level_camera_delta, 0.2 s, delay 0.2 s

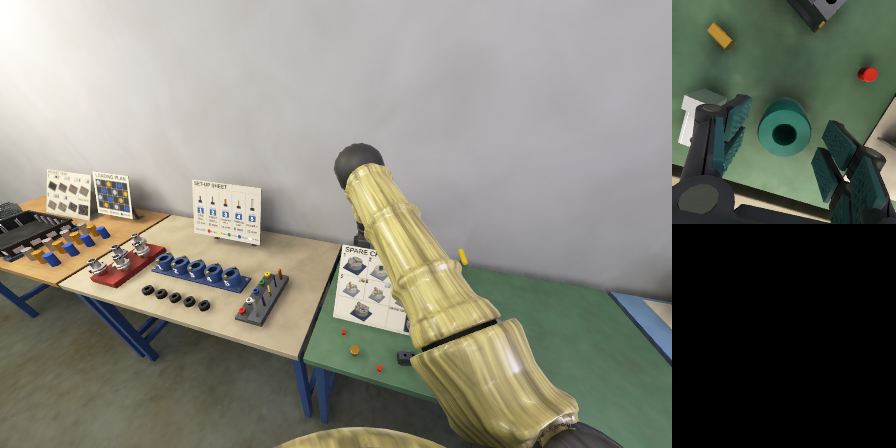R 131 774 819, 0 100 -1, -18 -1 -98, 72. Base. Camera 833, 0 57 82, 100 0 0

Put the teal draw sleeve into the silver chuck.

R500500500500500500462 B500500500
